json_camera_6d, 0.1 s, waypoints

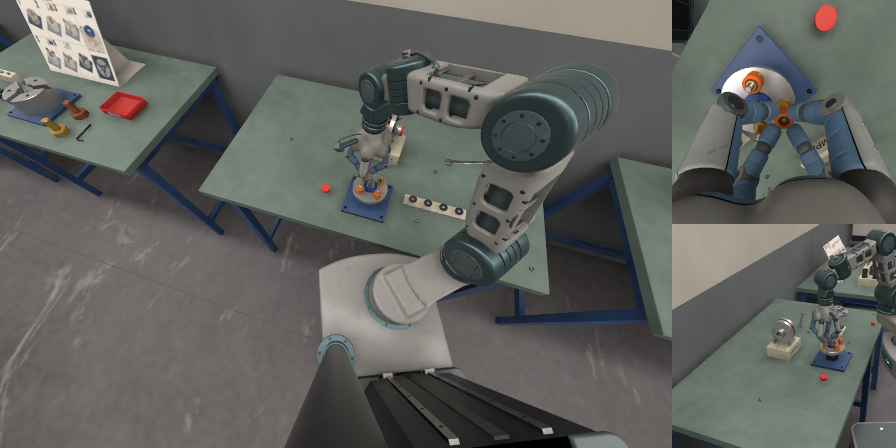R 93 -171 690, 0 42 91, 31 -86 40, 19, tips 0 -20 155, 19 0 155, 0 18 154, -18 0 155. Base. Camera 681, 0 -42 -91
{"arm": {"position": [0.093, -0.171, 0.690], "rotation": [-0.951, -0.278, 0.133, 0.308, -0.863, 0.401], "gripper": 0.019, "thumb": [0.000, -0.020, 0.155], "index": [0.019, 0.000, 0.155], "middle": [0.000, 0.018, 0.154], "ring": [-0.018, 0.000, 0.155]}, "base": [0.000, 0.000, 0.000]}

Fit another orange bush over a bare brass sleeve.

{"arm": {"position": [0.092, -0.167, 0.698], "rotation": [-0.954, -0.272, 0.128, 0.301, -0.868, 0.395], "gripper": 0.004, "thumb": [0.000, -0.018, 0.154], "index": [0.012, 0.000, 0.152], "middle": [0.000, 0.013, 0.152], "ring": [-0.012, 0.000, 0.152]}, "base": [0.000, 0.000, 0.000]}
